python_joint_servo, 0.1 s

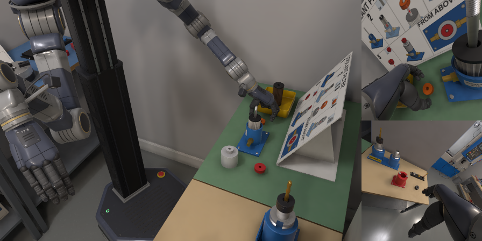R joints 25 37 16 109 15 -115 -31, 443 -392 330, 0 0 -100, 100 0 0, 96, tips 15 -12 123, 21 106 124, 4 106 125, -13 107 122, -28 104 102. L joints 97 42 -115 88 4 -52 67, 418 403 31, -1 0 -100, -79 -62 1, 60, tips 15 -9 124, 24 -84 126, 6 -84 126, -10 -41 66, -22 -39 59. Torso joints 716. Base. Camera 992 -455 838, -62 47 -63, 65 75 -7
right.servo_j([0.442, 0.646, 0.288, 1.900, 0.261, -2.008, -0.543])
right.gripper.move(0.096)
right.move_thumb(0.015, -0.012, 0.123)
right.move_index(0.021, 0.106, 0.124)
right.move_middle(0.004, 0.106, 0.125)
right.move_ring(-0.013, 0.107, 0.122)
right.move_little(-0.028, 0.104, 0.102)
left.servo_j([1.695, 0.730, -2.013, 1.535, 0.072, -0.901, 1.162])
left.gripper.move(0.060)
left.move_thumb(0.015, -0.009, 0.124)
left.move_index(0.024, -0.084, 0.126)
left.move_middle(0.006, -0.084, 0.126)
left.move_ring(-0.010, -0.041, 0.066)
left.move_little(-0.022, -0.039, 0.059)
torso.move(0.716)
base.move(0.000, 0.000, 0.000)

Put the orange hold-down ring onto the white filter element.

left.servo_j([1.694, 0.722, -2.014, 1.526, 0.064, -0.895, 1.165])
left.gripper.move(0.055)
left.move_thumb(0.015, -0.014, 0.124)
left.move_index(0.024, -0.080, 0.126)
left.move_middle(0.006, -0.080, 0.126)
left.move_little(-0.021, -0.039, 0.059)
